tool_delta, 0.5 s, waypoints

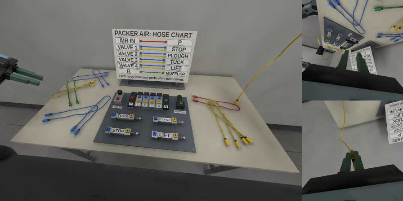R 523 95 351, 6 64 77, -100 0 8, 12. L -479 270 341, 72 67 18, -25 0 97, 25. Base. Head 5 50. Camera 523, 0 76 64, 100 0 0

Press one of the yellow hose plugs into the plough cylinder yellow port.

R514525505497501496488 L500500500
